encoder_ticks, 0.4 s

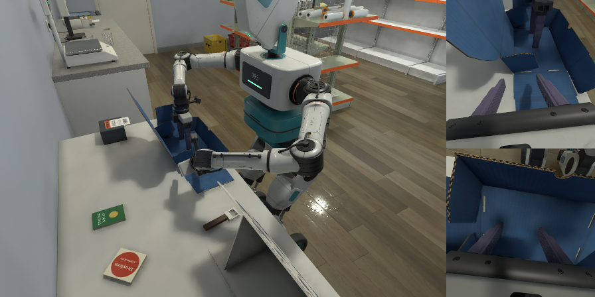R joints 84 45 -94 113 -97 84 -111, 410 -173 795, 1 0 -100, 1 100 0, 85. L joints 80 46 -95 92 129 -50 119, 480 57 838, -4 -76 -65, -99 -3 10, 76. Torso joints 285. Base. Camera 748 871 1522, -38 -72 -58, -88 47 -1
3004,2555,983,3333,942,3008,788,85,2957,2574,972,3090,3514,1478,3402,76,285,0,0,2048

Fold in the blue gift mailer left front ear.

2994,2554,975,3330,932,3000,782,85,2998,2673,935,3249,3412,1517,3475,76,285,0,0,2048
